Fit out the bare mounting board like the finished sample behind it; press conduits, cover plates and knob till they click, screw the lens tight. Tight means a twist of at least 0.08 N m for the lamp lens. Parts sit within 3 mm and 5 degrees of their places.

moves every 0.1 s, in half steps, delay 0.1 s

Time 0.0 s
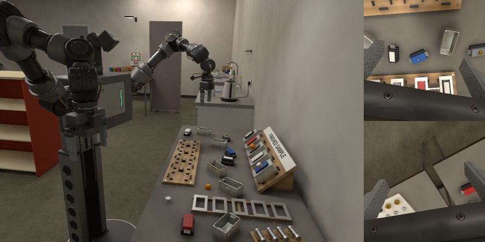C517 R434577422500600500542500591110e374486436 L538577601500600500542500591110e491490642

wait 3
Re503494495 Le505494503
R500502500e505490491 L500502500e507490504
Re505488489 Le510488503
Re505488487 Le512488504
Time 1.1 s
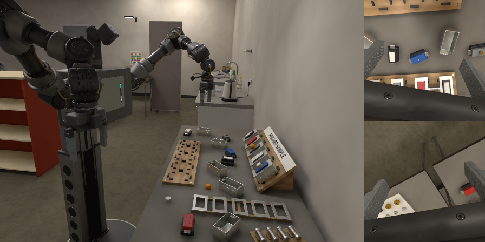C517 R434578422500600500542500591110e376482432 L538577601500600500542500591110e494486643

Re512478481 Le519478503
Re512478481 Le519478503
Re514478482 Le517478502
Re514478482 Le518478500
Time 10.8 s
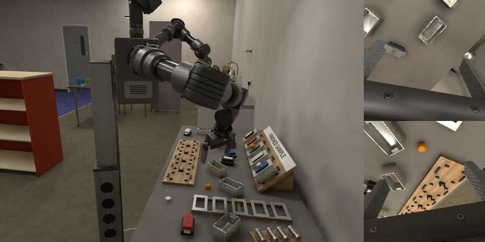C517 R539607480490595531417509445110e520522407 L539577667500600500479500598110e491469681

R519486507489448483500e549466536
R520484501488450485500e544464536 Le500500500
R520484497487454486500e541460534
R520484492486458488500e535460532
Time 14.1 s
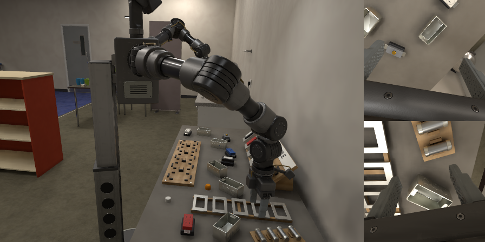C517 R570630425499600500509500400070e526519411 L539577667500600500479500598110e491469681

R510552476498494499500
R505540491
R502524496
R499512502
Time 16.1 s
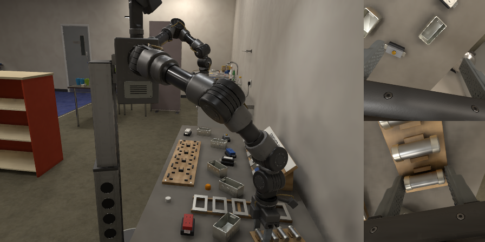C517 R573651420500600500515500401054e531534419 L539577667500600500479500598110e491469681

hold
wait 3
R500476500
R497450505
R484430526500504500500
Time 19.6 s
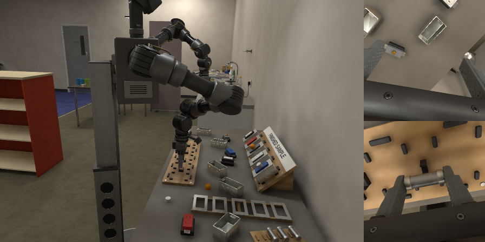C517 R505640528500600500488500401053e554550499 L539577667500600500479500598110e491469681

R499500502
hold
hold
R501508498
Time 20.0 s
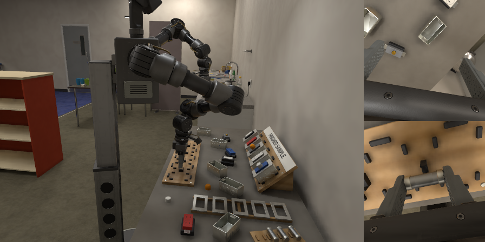C517 R505640528500600500488500401053e554550498 L539577667500600500479500598110e491469681

R501518498
R500522500500502500500
R500522500
R502518501
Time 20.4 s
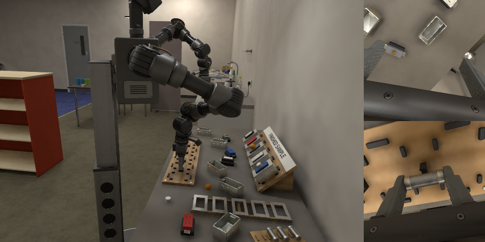C517 R505643528500600500487500401053e553552497 L539577667500600500479500598110e491469681

R500516500
hold
hold
hold
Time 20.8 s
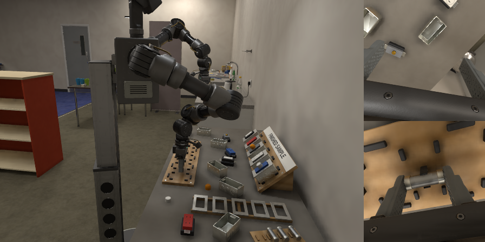C517 R505646528500600500487500401053e552554496 L539577667500600500479500598110e491469681

R500504500
hold
R499504502500500500517
R499502502
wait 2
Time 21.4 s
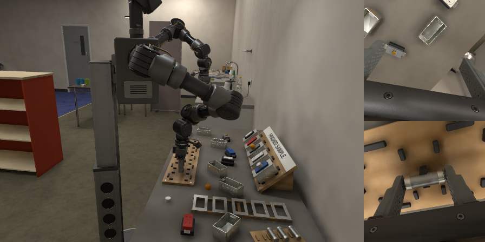C517 R505646528500600500487500401064e552554496 L539577667500600500479500598110e491469681

hold
hold
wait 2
R503474499
R505448496500498500500
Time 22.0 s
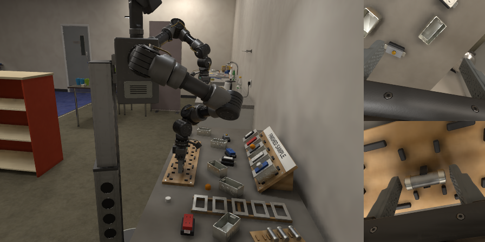C517 R505646529500600500487500401070e552555496 L539577667500600500479500598110e491469681

R520430474500496500500
R537432449500494500500
R557452424500494500500
R565476410500494500500e514450359
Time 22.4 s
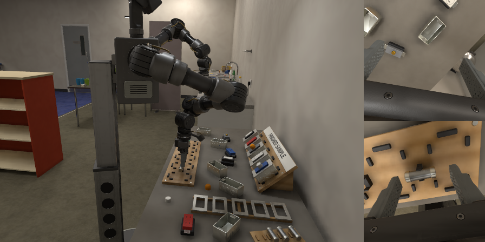C517 R509634524500600500489500401070e557544492 L539577667500600500479500598110e491469681

R568494402500494500500
R570502403500494500500
R568506407500494500500
R569506410500494500500
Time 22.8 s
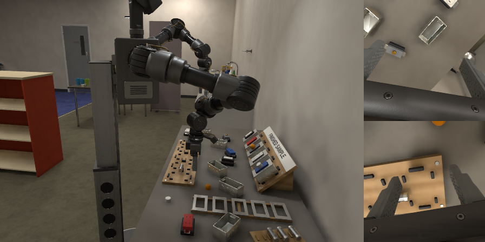C517 R522631505500600500494500400070e557536461 L539577666500600500479500598110e491469681

R570506408500494500500
R570506408500492500500e449464397
R568506407500492500500
R571508406500494500500
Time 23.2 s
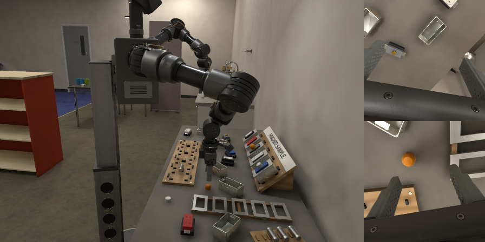C517 R536633486500600500498500400070e546530435 L539577667500600500479500598110e491469681

R571508406500494500500
R571506406499494497500
R571504406499494497500
R568504407500494500500
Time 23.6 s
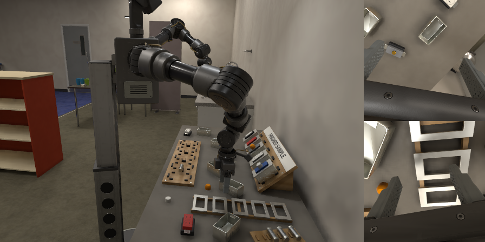C517 R550634467500600500503500400070e536525421 L539577667500600500479500598110e491469681

R570504408500492500500
R569506410498492499500
R569506410498494499500
R568506411500494500500
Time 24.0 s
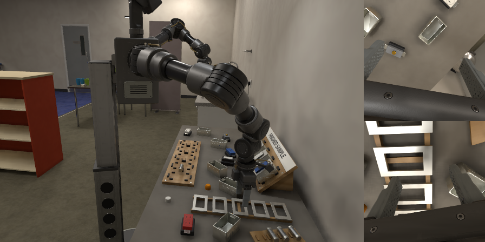C517 R564635448500600500508500400070e532524416 L539577667500600500479500598110e491469681

R566508410501494498500
R562510415499494497500
R553516428498496499500
R545520444498496499500
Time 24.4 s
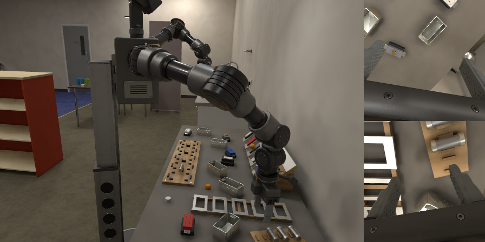C517 R577637429500600501512501401070e533525418 L539577667500600500479500598110e491469681

R525524468
R512522486
R502514496
hold
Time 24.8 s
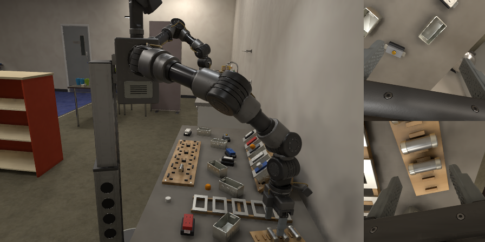C517 R583641421500600500514500401070e537530423 L539577667500600500479500598110e491469681

hold
hold
hold
R502518501500498500500
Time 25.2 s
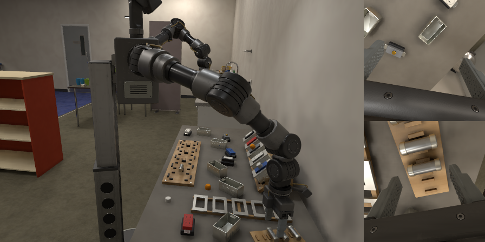C517 R583642421500600500514500401070e537530423 L539577667500600500479500598110e491469681

R501536498
R500542500
R501536498
R502524501
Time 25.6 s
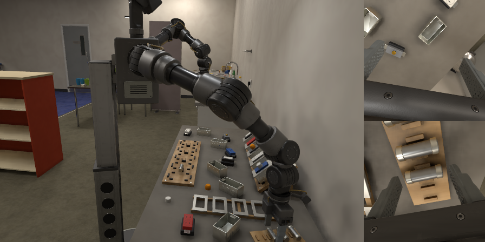C517 R583648421500600500514500401070e538534426 L539577667500600500479500598110e491469681

R498514499
hold
hold
hold
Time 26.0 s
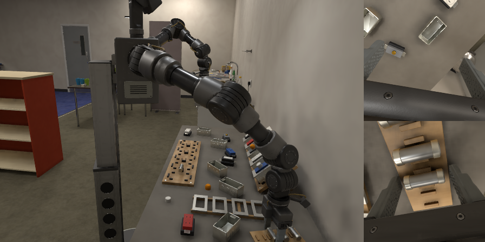C517 R583651421500600500514500401070e538537427 L539577667500600500479500598110e491469681

R500500500500500500472
hold
hold
hold
hold
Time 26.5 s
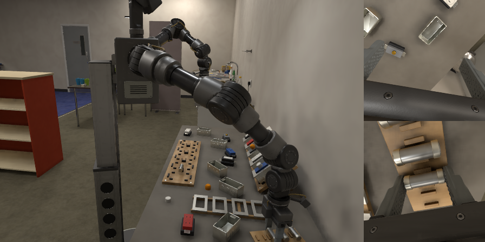C517 R583651421500600500514500401053e538537427 L539577667500600500479500598110e491469681

hold
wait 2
R499474502
R494450508
R477438536500504500500
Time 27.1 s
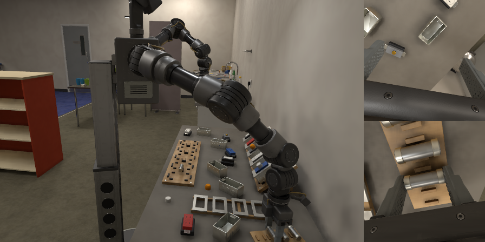C517 R583648421500600500514500401053e538536426 L539577667500600500479500598110e491469681

R460446565
R450460589502506501500
R443476597502506501500
R442488600502506501500
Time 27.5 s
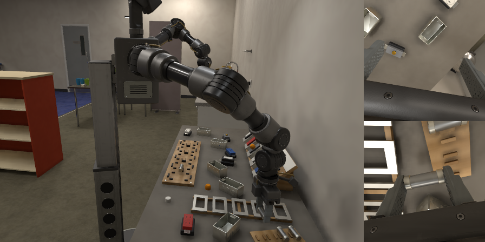C517 R575639435501600500511500401053e534527419 L539577667500600500479500598110e491469681

R442494600501506503500e506494505
R442496600501506503500
R441494602500506500500
R443494601500504500500
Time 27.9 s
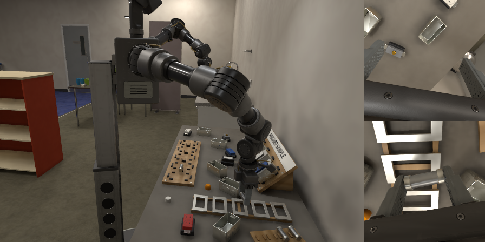C517 R564637455500600500507500400053e534526419 L539577667500600500479500598110e491469681

R442492603500504500500
R441494602501506503500e538514549
R442494600502506501500e541516560
R442494599500506500500
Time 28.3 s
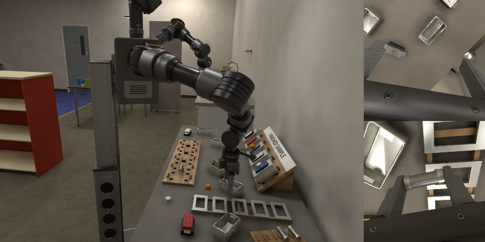C517 R552636476500600500503500400053e540529427 L539577667500600500479500598110e491469681

R442494599500506500500
R444494600500506500500
R443494601500506500500
R443492601499504502500e542522614
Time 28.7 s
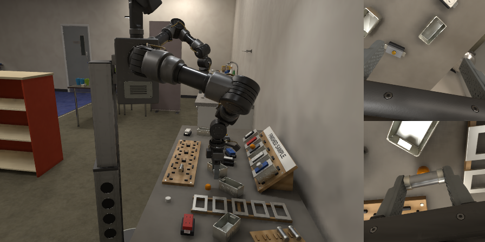C517 R541635496501600500499500400053e549534442 L539577667500600500479500598110e491469681

R442492603501504503500e538518623
R443492601500506500500
R442492600500506500500
R440490599500506500500
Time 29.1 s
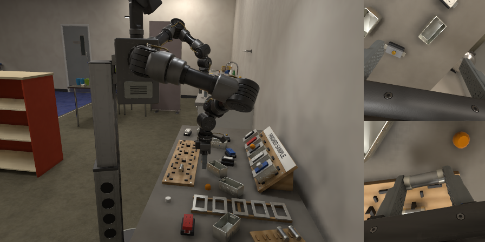C517 R530633517500600500495500400053e557538465 L539577667500600500479500598110e491469681

R438492599500506500500e506496649
R441494598500506500500e496488651
R443496601500506500500e485492643
R442504599499506502500e473494635
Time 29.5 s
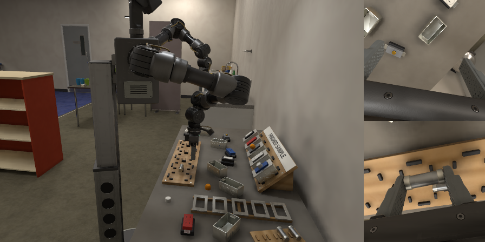C517 R518632537500600500491500400053e559539495 L539577667500600500479500598110e491469681

R448512588500504500500e466500618
R461526568500504500500e467516582
R472538546502504501500e472530546
R486538522e482530518
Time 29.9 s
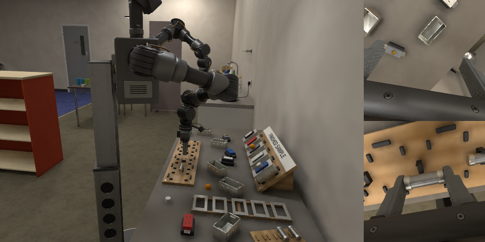C517 R509635554500600499488499401053e553540519 L539577667500600500479500598110e491469681

R495530506e490524502
R501514498e496514495
hold
R500500500
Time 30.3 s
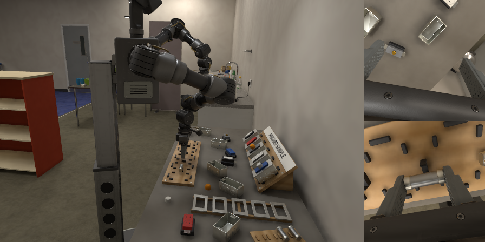C517 R508640556500600500487500401053e550545521 L539577667500600500479500598110e491469681

hold
hold
R501510498
R502520496
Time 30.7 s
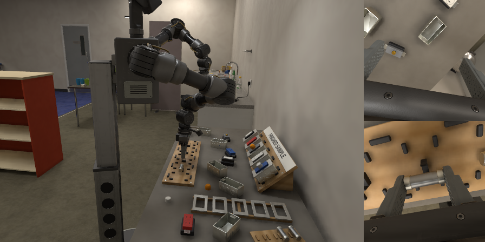C517 R508641556500600500487500401053e550545520 L539577667500600500479500598110e491469681

R501524498
R500522500
R500520500
R500516500
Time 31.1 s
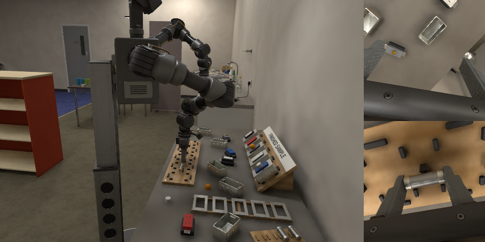C517 R508645556500600500487500401053e549548519 L539577667500600500479500598110e491469681

R500508500
hold
hold
R500504500500500500517
R500502500
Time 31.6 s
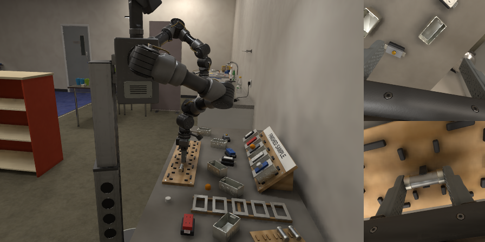C517 R508646556500600500487500401053e549549519 L539577667500600500479500598110e491469681

hold
hold
hold
hold
R500478500
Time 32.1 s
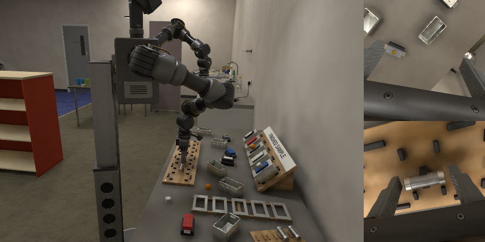C517 R508647556500600500487500401070e549549519 L539577667500600500479500598110e491469681

R500456500
R500444500
R498450499
R501466498
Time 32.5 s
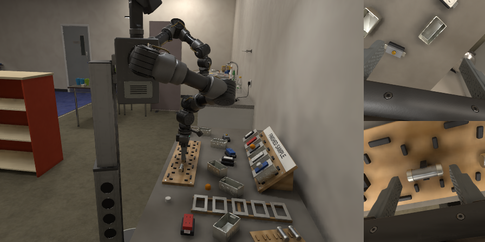C517 R508640556500600500487500401070e551545520 L539577667500600500479500598110e491469681

hold
hold
hold
B500500504
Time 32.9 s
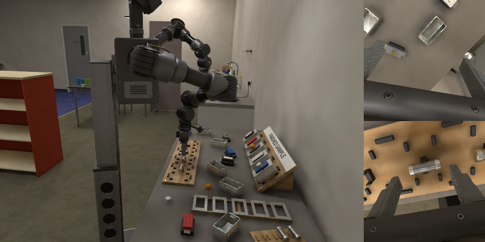C517 R509635555500600500487500401070e552542520 L539577667500600500479500598110e491469681

B500500516
R497500501 B500500533
L495500504 B500500549
B500500561
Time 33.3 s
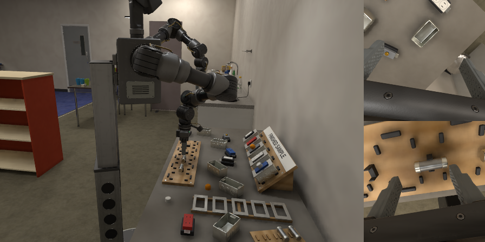C517 R508636560500600500494500400070e553542526 L532577672500600500473500596110e485469683

B500500568
L496500503 B500500569
R500500500 B500500564
L500498496 B500500555
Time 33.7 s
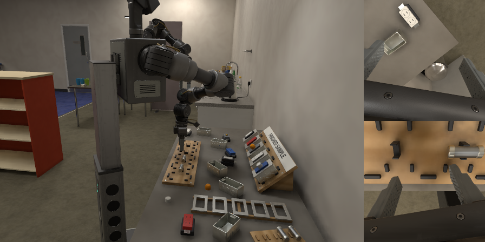C517 R503636574500600500513500401070e554542548 L504577690500600500455500589110e458469690

B500500540
B500500524
R502500496 L505500498
L506500496
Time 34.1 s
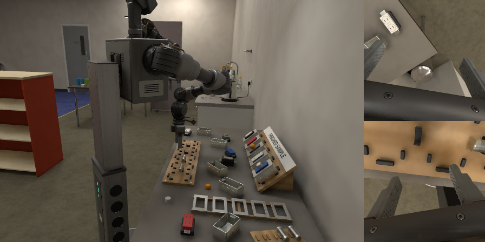C517 R500635581500600500523500403070e553542562 L489577695500600500446500584110e439469692

hold
hold
R500500500
hold
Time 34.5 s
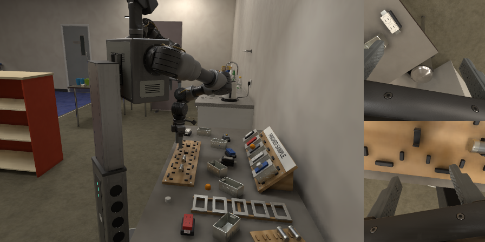C517 R501636580500600500523500403070e553542562 L490577695500600500446500584110e440469691

L500500500
hold
hold
hold
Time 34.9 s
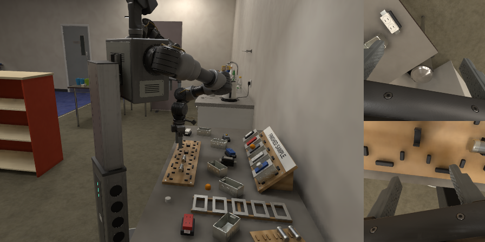C517 R500636580500600500523500403070e553542562 L490577695500600500446500584110e440469691

R514500478
R528500454
R546500425500502500500
R555502407
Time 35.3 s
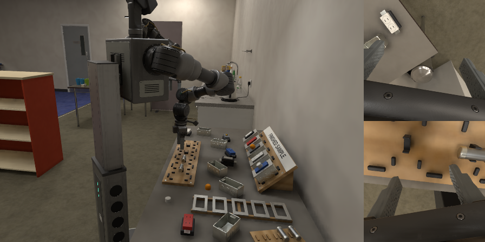C517 R504636574500600500523500403070e556542559 L490577695500600500446500584110e440469691

R560502396
R560500396500502500500
R559500398e560492384
R561500399e554488373
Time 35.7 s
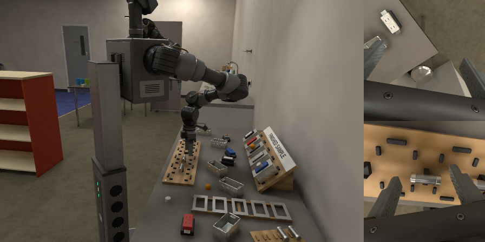C517 R516636554500600500521500402070e568542540 L490577695500600500446500584110e440469691

R562502397500502500500e545498343
R563502395e531504318
R561502394
R561502394500502500500
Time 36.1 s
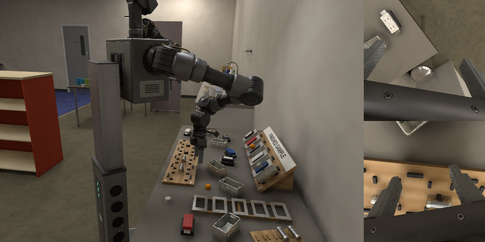C517 R528636533500600500520500402070e577542509 L490577695500600500446500584110e440469691

R559500398
R558500400500502500500
R561500399
R561500399500502500500e451454360
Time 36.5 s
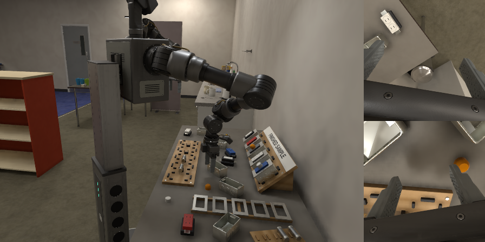C517 R540636511499600500519500402070e574536472 L490577695500600500446500584110e440469691

R565500396
R564500398501502498500
R562500397
R561500399500502500500
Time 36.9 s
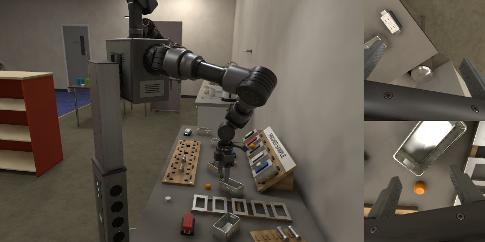C517 R552636490500600500518500402070e563527446 L490577695500600500446500584110e440469691

R561500399
R559502398
R559500398500502500500
R561500394
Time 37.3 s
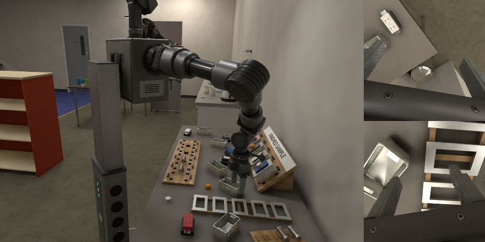C517 R564637470499600500517501401070e551522431 L490577695500600500446500584110e440469691

R559498398499502497500
R561498399499502497500
R564500398
R563502400500502500500
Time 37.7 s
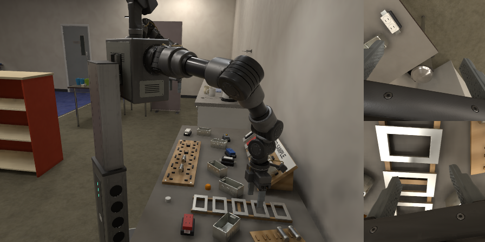C517 R576636448500600500516501401070e545519425 L490577695500600500446500584110e440469691

R560504401
R555508407498502499500
R548514419
R535520437
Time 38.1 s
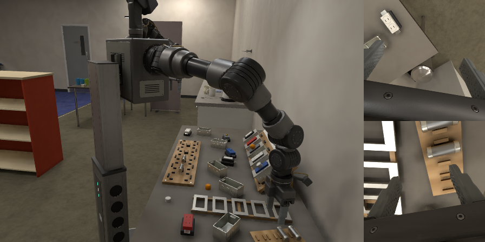C517 R588638428499600500514500401070e546520427 L490577695500600500446500584110e440469691

R523524464
R509524487
R501516498
hold
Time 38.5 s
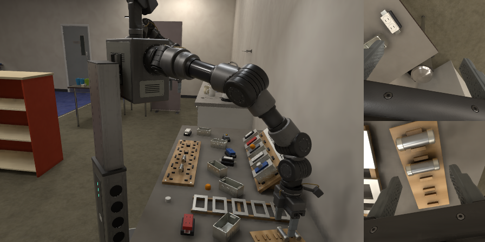C517 R592642422499600500514500401070e551525431 L490577695500600500446500584110e440469691

hold
hold
hold
R504516502
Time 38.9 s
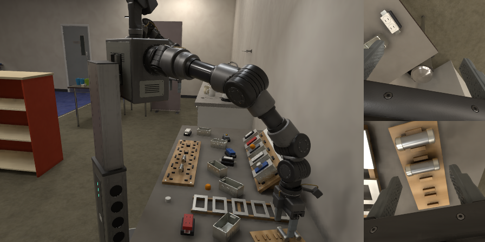C517 R592643422500600500514500401070e551525431 L490577695500600500446500584110e440469691

R505530503
R503538504
R502534501
R502524501
